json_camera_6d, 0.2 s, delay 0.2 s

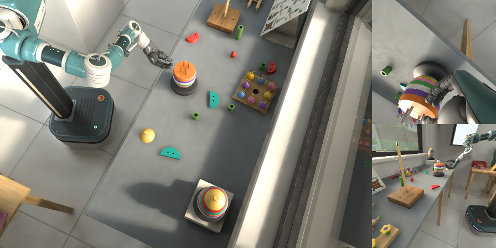R -77 -281 1326, 92 39 -10, -6 37 93, 21, tips 14 21 124, 25 56 126, 7 57 125, -10 43 56, -22 42 51. Base. Camera 2061, 4 -38 -93
{"arm": {"position": [-0.077, -0.281, 1.326], "rotation": [-0.397, 0.842, -0.366, -0.058, 0.375, 0.925], "gripper": 0.021, "thumb": [0.014, 0.021, 0.124], "index": [0.025, 0.056, 0.126], "middle": [0.007, 0.057, 0.125], "ring": [-0.010, 0.043, 0.056], "little": [-0.022, 0.042, 0.051]}, "base": [0.000, 0.000, 0.000]}

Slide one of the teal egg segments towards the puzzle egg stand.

{"arm": {"position": [-0.081, -0.282, 1.325], "rotation": [-0.397, 0.842, -0.366, -0.058, 0.375, 0.925], "gripper": 0.021, "thumb": [0.014, 0.021, 0.124], "index": [0.024, 0.056, 0.125], "middle": [0.007, 0.057, 0.125], "ring": [-0.011, 0.043, 0.055], "little": [-0.021, 0.042, 0.051]}, "base": [0.000, 0.000, 0.000]}
